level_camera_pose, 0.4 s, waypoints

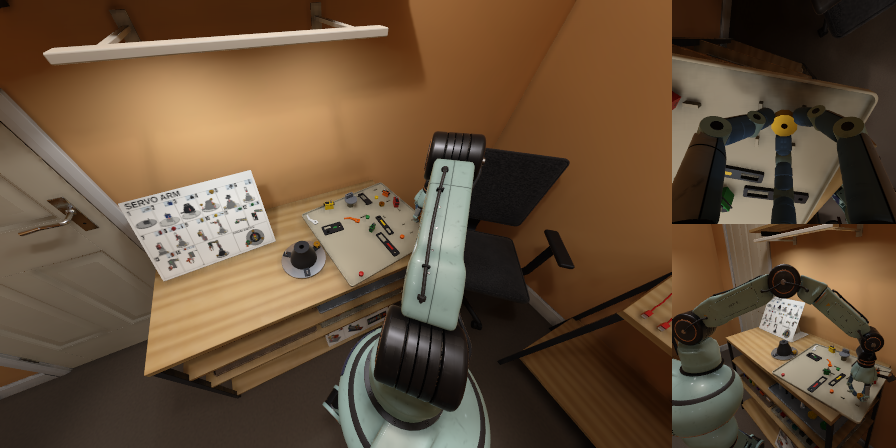R 366 708 673, 1 100 1, 20 0 -98, 21, tips 0 -19 146, 17 9 147, -16 8 147. Base. Head -48 48. Camera 1553, 0 74 67, 100 0 0
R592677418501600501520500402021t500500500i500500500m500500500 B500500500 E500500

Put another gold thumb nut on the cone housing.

R579670420501600500528500404006t500506497i490496496m509495495
